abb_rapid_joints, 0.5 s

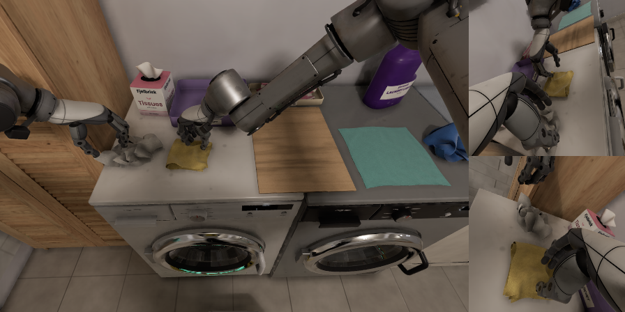R joints 107 27 -123 102 41 -14 81, 606 116 64, 0 0 -100, 51 86 0, 33, tips 15 27 133, 25 76 135, 6 76 135, -11 78 131. L joints 108 94 -122 132 94 -25 -1, 522 315 138, 0 0 -100, -62 79 0, 49, tips 13 -19 134, 25 -83 136, 7 -83 135, -11 -84 131. Torso joints 705. Base. Head 0 49. Camera 134 2 551, 66 0 -75, 0 -100 0
T_ROB_R: MoveAbsJ [107.3,27.4,-123.1,101.7,41.3,-13.9,81.4], vmax, fine, tool0;
T_ROB_R: g_MoveTo 32.7;
T_ROB_R: Set_thumb [14.8,27.5,133.5];
T_ROB_R: Set_index [24.9,76.3,134.9];
T_ROB_R: Set_middle [6.5,76.4,135.2];
T_ROB_R: Set_ring [-11.3,77.7,131.0];
T_ROB_L: MoveAbsJ [107.6,94.1,-122.3,132.3,93.7,-25.2,-0.8], vmax, fine, tool0;
T_ROB_L: g_MoveTo 48.5;
T_ROB_L: Set_thumb [13.3,-18.5,134.3];
T_ROB_L: Set_index [25.0,-83.1,135.6];
T_ROB_L: Set_middle [6.9,-83.4,135.3];
T_ROB_L: Set_ring [-11.5,-84.3,131.4];
Set_torso [705.0];
Set_base [0.0,0.0,0.0];
Set_head [0.0,48.8];

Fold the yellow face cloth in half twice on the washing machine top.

T_ROB_R: MoveAbsJ [110.4,20.4,-133.8,90.5,41.4,11.6,69.5], vmax, fine, tool0;
T_ROB_R: g_MoveTo 34.9;
T_ROB_R: Set_thumb [14.1,25.1,134.2];
T_ROB_R: Set_index [24.9,77.0,134.9];
T_ROB_R: Set_middle [6.5,76.9,135.2];
T_ROB_R: Set_ring [-11.3,78.5,131.0];
T_ROB_L: MoveAbsJ [107.6,94.1,-122.3,132.3,93.8,-25.2,-0.8], vmax, fine, tool0;
T_ROB_L: g_MoveTo 48.9;
T_ROB_L: Set_thumb [13.5,-18.5,134.3];
T_ROB_L: Set_index [24.9,-82.8,135.6];
T_ROB_L: Set_middle [6.9,-82.9,135.3];
T_ROB_L: Set_ring [-11.4,-84.0,131.4];
Set_base [0.0,-0.1,0.0];
